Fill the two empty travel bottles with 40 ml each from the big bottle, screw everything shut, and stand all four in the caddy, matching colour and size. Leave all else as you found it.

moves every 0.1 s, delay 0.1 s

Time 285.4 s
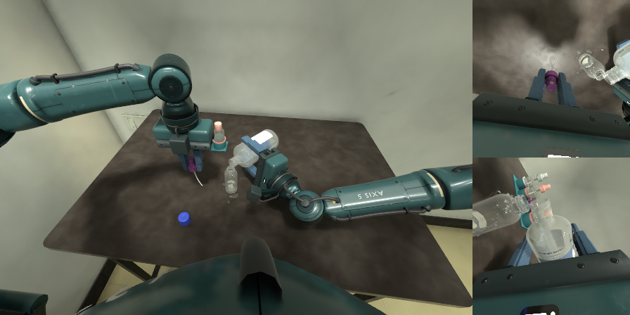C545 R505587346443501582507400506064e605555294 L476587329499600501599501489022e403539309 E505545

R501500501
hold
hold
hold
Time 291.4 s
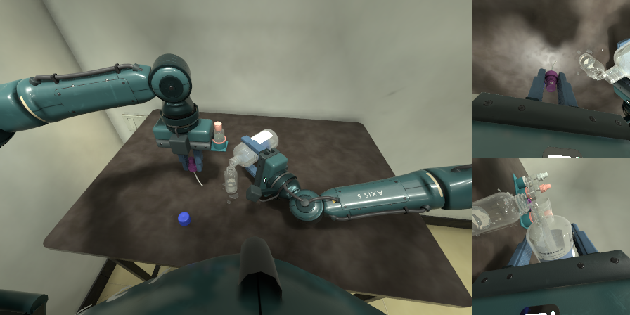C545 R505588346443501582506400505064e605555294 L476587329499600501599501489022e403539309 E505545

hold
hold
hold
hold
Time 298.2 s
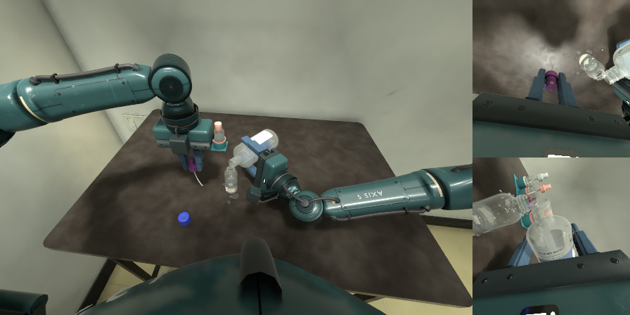C545 R504588346443501582505400505064e605555294 L476587329499600501599501489022e403539309 E505545

hold
hold
hold
hold
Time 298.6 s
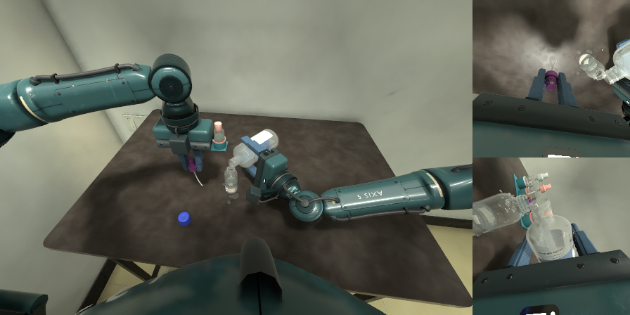C545 R504588346443501582505400505064e605555294 L476587329499600501599501489022e403539309 E505545

hold
hold
hold
hold
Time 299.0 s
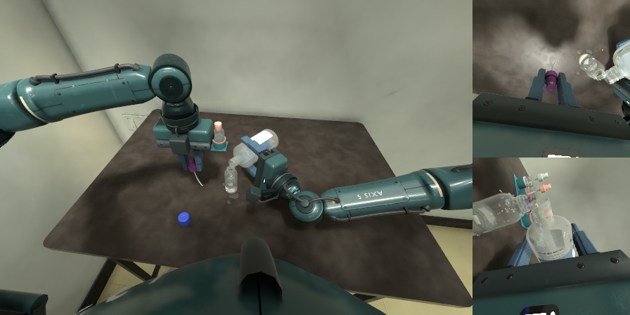C545 R504588346443501582505400505064e605555294 L476587329499600501599501489022e403539309 E505545

hold
hold
hold
hold
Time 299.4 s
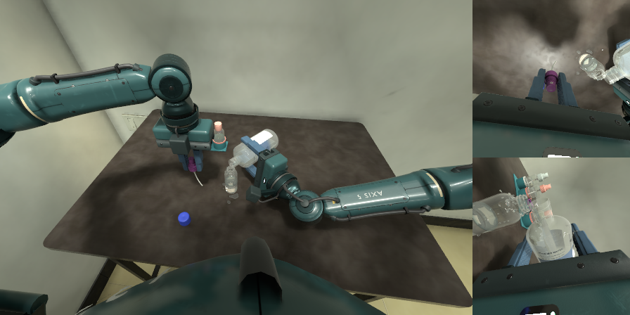C545 R504588346443501582505400505064e605555294 L476587329499600501599501489022e403539309 E505545

hold
hold
hold
R500499501
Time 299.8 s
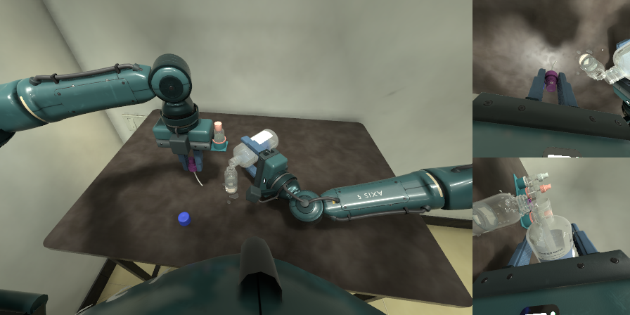C545 R504588346443501582505400505064e605555294 L476587329499600501599501489022e403539309 E505545

hold
hold
hold
hold
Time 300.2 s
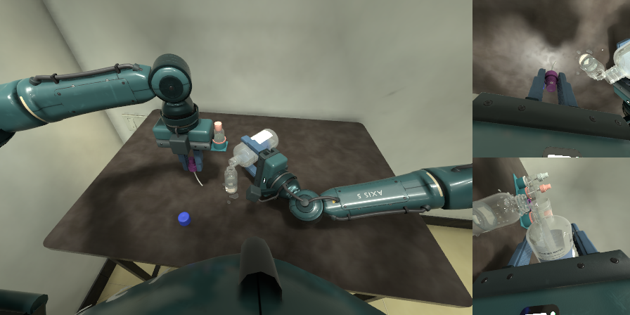C545 R504587346443501582505400505064e605555294 L476587329499600501599501489022e403539309 E505545

hold
hold
hold
hold
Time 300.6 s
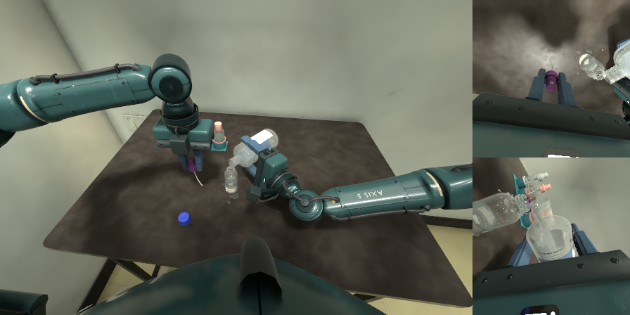C545 R504587346443501582505400505064e605555294 L476587329499600501599501489022e403539309 E505545

hold
hold
R501499500
R501499500501500499500
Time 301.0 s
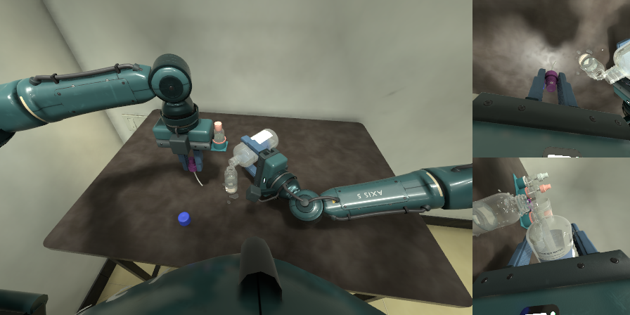C545 R504587346443501582505400505064e605555294 L476587329499600501599501489022e403539309 E505545

hold
hold
hold
hold
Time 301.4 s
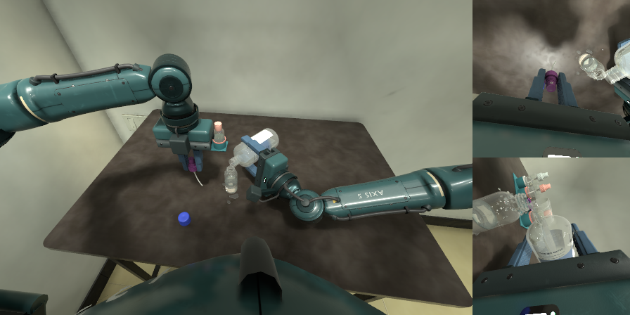C545 R505587346443501582505400504064e605555294 L476587329499600501599501489022e403539309 E505545

hold
hold
hold
R499500500
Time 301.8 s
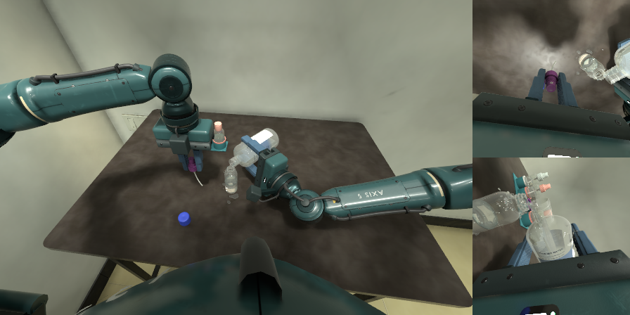C545 R505587346443501582505400504064e605555294 L476587329499600501599501489022e403539309 E505545

hold
hold
hold
hold
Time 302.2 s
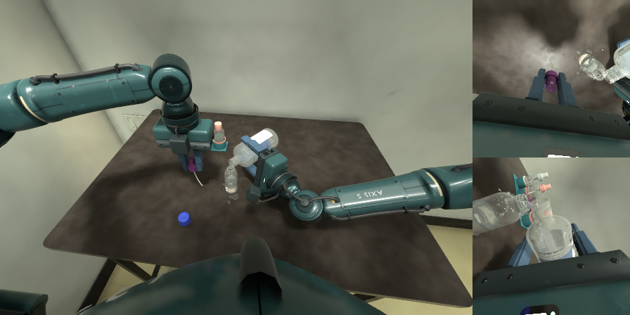C545 R504587346443501582505400504064e605555294 L476587329499600501599501489022e403539309 E505545

hold
hold
hold
hold
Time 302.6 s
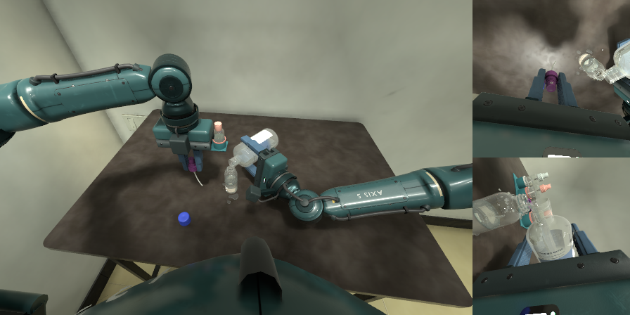C545 R504587346443501582505400504064e605555294 L476587329499600501599501489022e403539309 E505545

hold
hold
hold
hold
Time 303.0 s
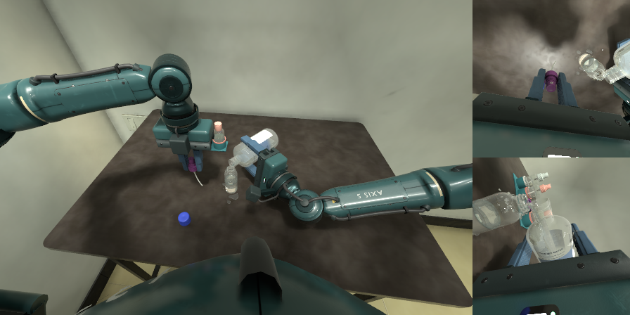C545 R504587346443501582505400504064e605555294 L476587329499600501599501489022e403539309 E505545

hold
R500500499
hold
R500500500
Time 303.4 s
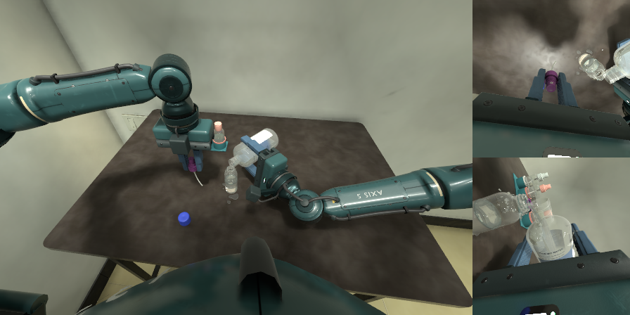C545 R504587346443501582505400504064e605555294 L476587329499600501599501489022e403539309 E505545

hold
hold
R500499500
hold
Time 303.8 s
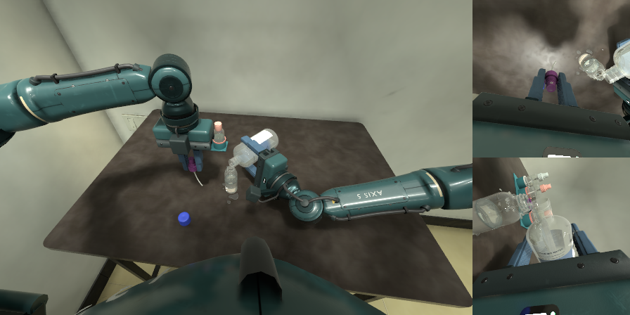C545 R504588346443501582505400504064e605555294 L476587329499600501599501489022e403539309 E505545

hold
hold
hold
hold
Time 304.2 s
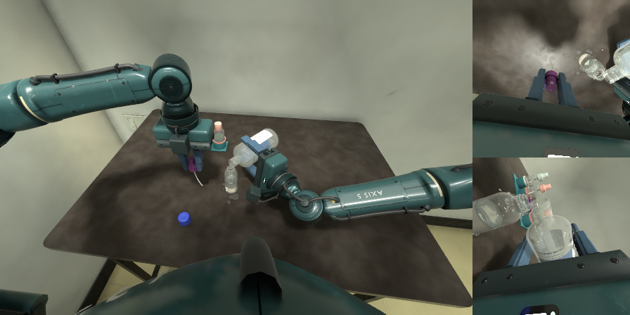C545 R504587346443501582505400504064e605555294 L476587329499600501599501489022e403539309 E505545

hold
R500499501
R501499501499500501500
R501499500498500502500
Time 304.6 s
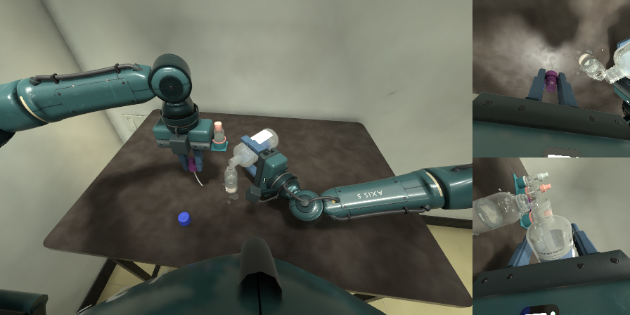C545 R504587346443501582505400504064e605555294 L476587329499600501599501489022e403539309 E505545

R500500499497500503500
R499501500496500504500
R499502501496500504500
R500503500495500505500
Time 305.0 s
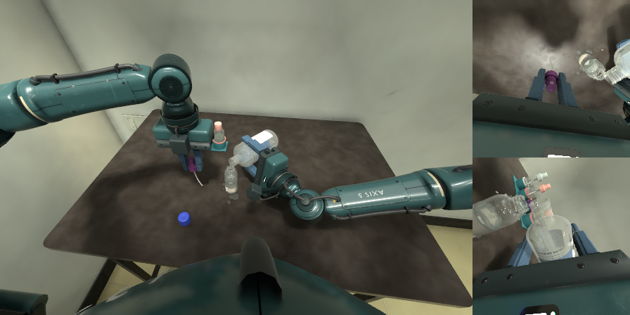C545 R504587346443502582509401509064e605555293 L476587329499600501599501489022e403539309 E505545

R500503500495500505500e500501500
R500502500495500505500
R499501500495500505500
R500500499495500505500
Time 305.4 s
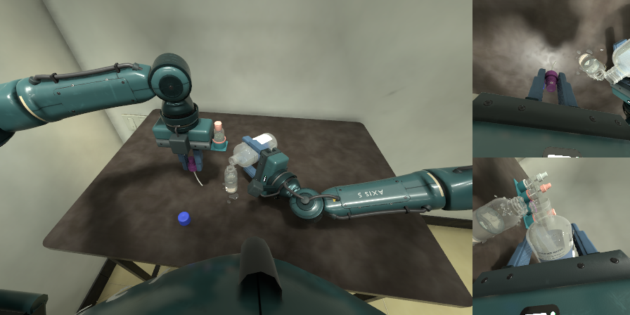C545 R504588347443504582516403516064e605556293 L476587329499600501599501489022e403539309 E505545

R500500499495500505500
R500501499495500505500
R500502499496500505500
R500501499497501504500
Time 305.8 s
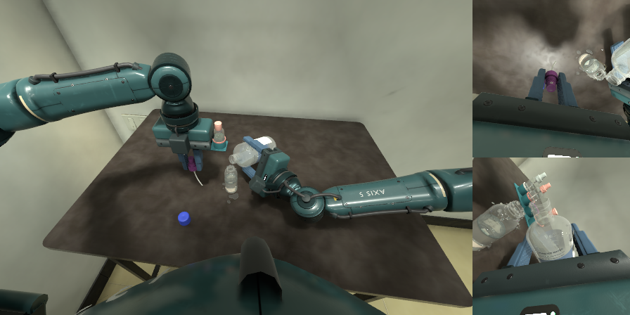C545 R504588346442506581524406524064e606557292 L476587329499600501599501489022e403539309 E505545

R501499501497501503500
R502496501497501503500
R503495501497501504500
R503495501496501505500
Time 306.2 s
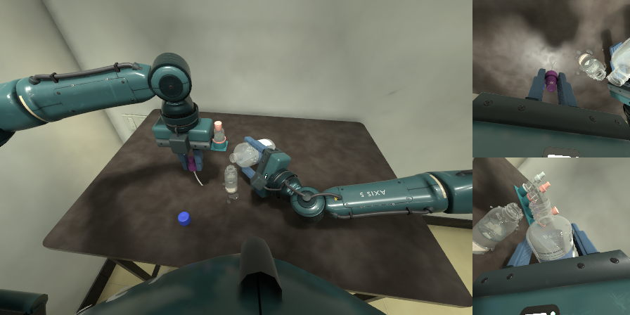C545 R505588346443507582529409528064e607557292 L476587329499600501599501489022e403539309 E505545

R503495502495501505500
R504494502494501506500
R506494502494502507500
R508494502494502507500
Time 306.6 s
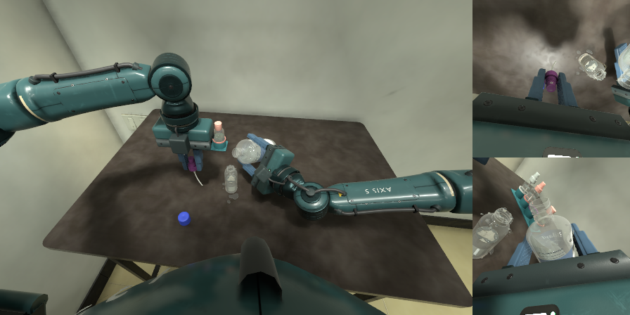C545 R506586347443509582537414534064e608556291 L476587329499600501599501489022e403539309 E505545

R508494502493502508500
R508493502493502508500
R510494503492502509500
R512494504492502509500
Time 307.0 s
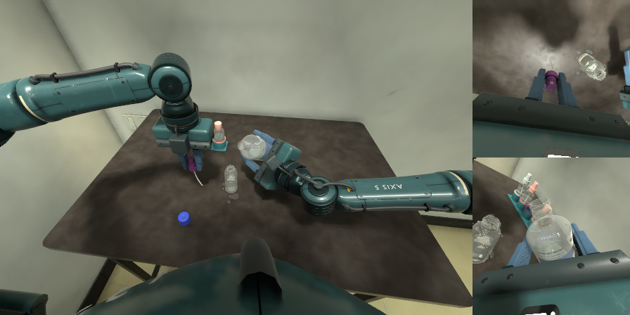C545 R509583348445511583547422542064e611556288 L476587329499600501599501489022e403539309 E505545

R512494503492502510500
R512494503492503510500
R512495504492503510500
R513496504492503511500
